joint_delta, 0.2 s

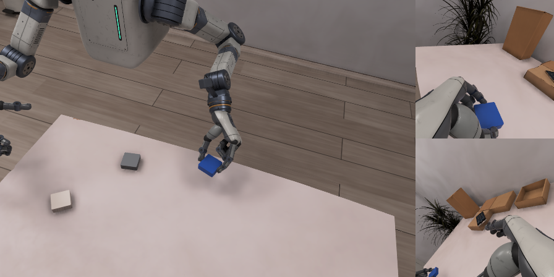R joints 26 21 -7 98 -93 69 -149, 467 -28 204, -27 93 -24, 96 27 -1, 96, tips 15 -12 123, 21 106 124, 4 106 125, -13 107 122, -28 104 102. L joints -51 28 43 136 21 -45 94, 329 409 93, 72 -23 -66, -32 -95 -1, 27, tips 15 -17 124, 15 -74 125, 6 -45 63, -10 -42 56, -22 -42 51. Torso joints 540. Camera 838 511 782, -64 -15 -75, -31 95 7

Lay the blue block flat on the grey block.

R500500500500500500501500 L470522504499593557413485t500488498i502512498m500500500r500500500l500500500
